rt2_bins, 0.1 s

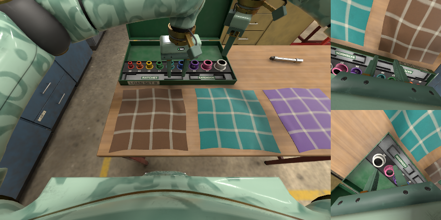R 614 -244 123, 0 0 -100, -87 50 0, 41. L 507 -41 97, 0 0 -100, -8 100 0, 42. Base. Head 0 60. Camera 187 0 382, 50 0 -87, 0 -100 0

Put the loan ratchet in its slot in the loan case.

0 128 128 128 128 128 128 161 128 128 128 128 128 128 157 128 114 128 128 128
